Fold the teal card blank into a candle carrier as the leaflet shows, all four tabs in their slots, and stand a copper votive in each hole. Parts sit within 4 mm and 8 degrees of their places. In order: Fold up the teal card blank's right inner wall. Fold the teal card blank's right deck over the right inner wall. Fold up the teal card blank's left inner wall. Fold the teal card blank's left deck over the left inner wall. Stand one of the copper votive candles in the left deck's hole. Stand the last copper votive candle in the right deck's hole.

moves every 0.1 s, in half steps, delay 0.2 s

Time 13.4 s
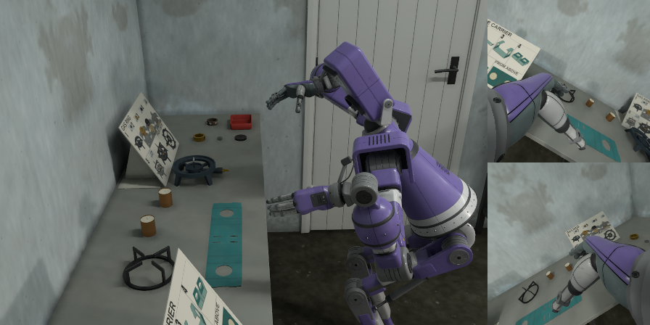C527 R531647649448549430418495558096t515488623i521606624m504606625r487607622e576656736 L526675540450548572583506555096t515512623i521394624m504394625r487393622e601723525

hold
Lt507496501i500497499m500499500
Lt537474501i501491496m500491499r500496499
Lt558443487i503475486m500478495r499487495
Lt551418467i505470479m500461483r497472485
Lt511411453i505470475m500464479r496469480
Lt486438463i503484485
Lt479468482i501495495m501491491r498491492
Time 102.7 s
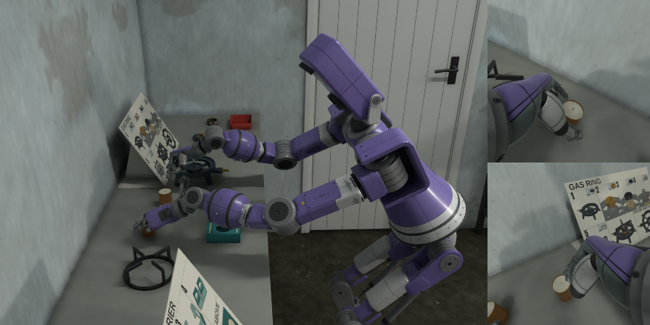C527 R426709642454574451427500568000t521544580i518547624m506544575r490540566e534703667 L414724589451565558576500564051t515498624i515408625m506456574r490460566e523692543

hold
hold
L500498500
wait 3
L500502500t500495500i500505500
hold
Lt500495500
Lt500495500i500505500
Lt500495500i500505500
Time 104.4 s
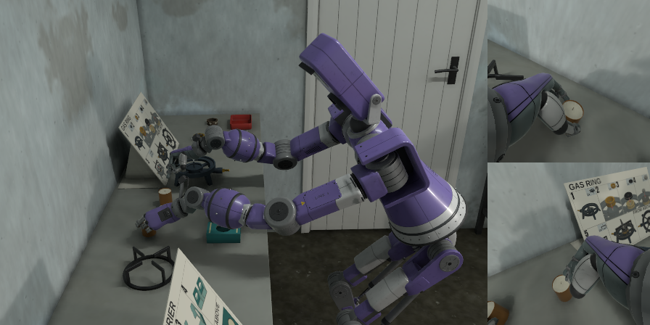C527 R426709642454574451427500568000t521544580i518547624m506544575r490540566e534703667 L414724589451565558576500564034t515487624i515421625m506456574r490460566e523692543

Lt500496500i500505500
Lt500501500i500502500
Lt501495499i501506499r500500499
Lt501488498i501513497m500500497r500500497
Lt501482497i502517496
Lm500500497r500500497
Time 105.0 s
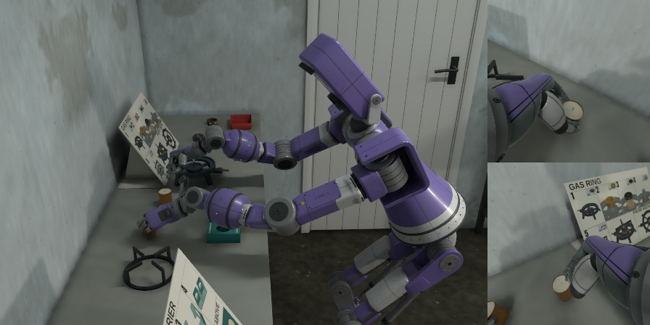C527 R426709642454574451427500568000t521544580i518547624m506544575r490540566e534703667 L414724589451565558576500564028t515484624i515426625m506456573r490460565e523692543

Lt501481497i502517497m500500497r500500497
L500500500t501482497m500500497
Lm500500497r500500497
L500496500
L500468500i502517496m500500497r500499497
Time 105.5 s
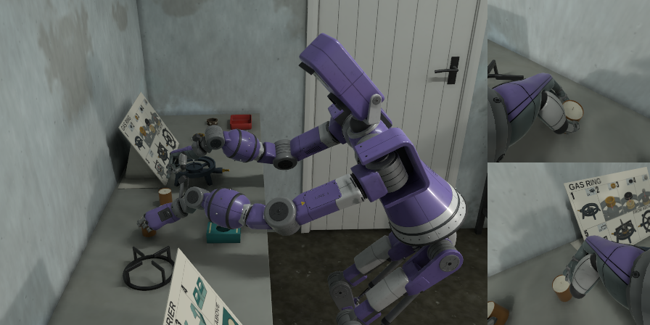C527 R426709642454574451427500568000t521544580i518547624m506544575r490540566e534703667 L414724589451565558576500564027t515484624i515427625m506456568r490460561e523692543

L502436499500502500500e492478477
L518416496500506500500e495478455
L537422493500512500500m500500497r500499498e501488440
L567446491500522500500e518508418
L593474485501530498500e535522400
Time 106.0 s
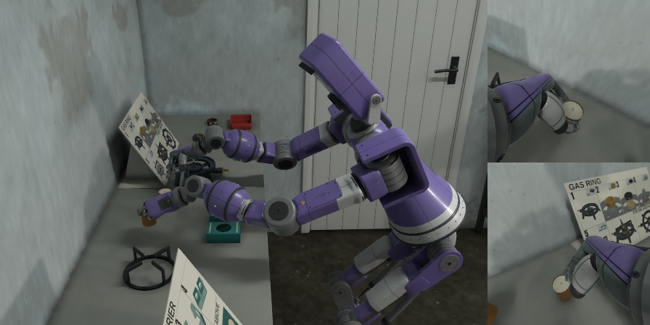C527 R426709642454574451427500568000t521544580i518547624m506544575r490540566e534703667 L417709589453565560579500561027t515484624i515427625m506456565r490459557e523689534

L608496483501536498500e547526394
L610500484500538500500e551518400
L612500484500538500500e554510405
L614500485501538498500e557502410
L612500484501538498500e557494418
